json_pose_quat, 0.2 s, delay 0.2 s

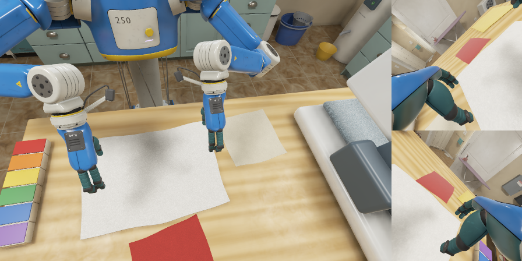R 591 -145 1031, 2 0 -100, 100 -1 2, 76, tips 15 1 124, 21 93 126, 4 92 125. L 544 158 1015, 1 1 -100, -100 0 -1, 76, tips 15 -1 124, 21 -93 126, 4 -92 125. Base. Camera 818 16 1532, -49 18 -85, 24 97 7
{"right": {"position": [0.591, -0.145, 1.031], "rotation": [0.009, 0.710, 0.704, 0.005], "gripper": 0.076, "thumb": [0.015, 0.001, 0.124], "index": [0.021, 0.093, 0.126], "middle": [0.004, 0.092, 0.125]}, "left": {"position": [0.544, 0.158, 1.015], "rotation": [0.005, -0.706, 0.708, 0.000], "gripper": 0.076, "thumb": [0.015, -0.001, 0.124], "index": [0.021, -0.093, 0.126], "middle": [0.004, -0.092, 0.125]}, "base": [0.000, 0.000, 0.000]}

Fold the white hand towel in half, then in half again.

{"right": {"position": [0.583, -0.168, 0.978], "rotation": [0.008, 0.711, 0.703, 0.012]}, "left": {"position": [0.571, 0.087, 0.976], "rotation": [0.011, -0.703, 0.711, -0.007]}}
